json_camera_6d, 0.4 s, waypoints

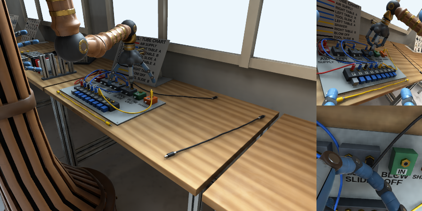R -147 -130 1235, 1 90 44, 10 44 -89, 0, tips 0 -6 162, 121 0 175, 0 8 162, -121 0 175. L -663 -279 1169, 98 -10 16, 4 -71 -70, 195, tips 0 110 179, 110 0 179, 0 -109 179, -109 0 179. Camera 505, 0 -90 -44
{"right": {"position": [-0.147, -0.130, 1.235], "rotation": [0.995, -0.048, 0.084, 0.097, 0.436, -0.895], "gripper": 0.000, "thumb": [0.000, -0.006, 0.162], "index": [0.121, 0.000, 0.175], "middle": [0.000, 0.008, 0.162], "ring": [-0.121, 0.000, 0.175]}, "left": {"position": [-0.663, -0.279, 1.169], "rotation": [-0.189, -0.698, 0.691, 0.044, -0.709, -0.704], "gripper": 0.195, "thumb": [0.000, 0.110, 0.179], "index": [0.110, 0.000, 0.179], "middle": [0.000, -0.109, 0.179], "ring": [-0.109, 0.000, 0.179]}}

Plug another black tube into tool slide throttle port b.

{"right": {"position": [-0.147, -0.123, 1.236], "rotation": [0.994, -0.052, 0.093, 0.106, 0.436, -0.894], "gripper": 0.000, "thumb": [0.000, -0.004, 0.161], "index": [0.122, 0.000, 0.174], "middle": [0.000, 0.003, 0.159], "ring": [-0.121, 0.000, 0.175]}, "left": {"position": [-0.663, -0.279, 1.169], "rotation": [-0.189, -0.697, 0.691, 0.044, -0.709, -0.703], "gripper": 0.195, "thumb": [0.000, 0.110, 0.179], "index": [0.110, 0.000, 0.179], "middle": [0.000, -0.110, 0.179], "ring": [-0.110, 0.000, 0.179]}}
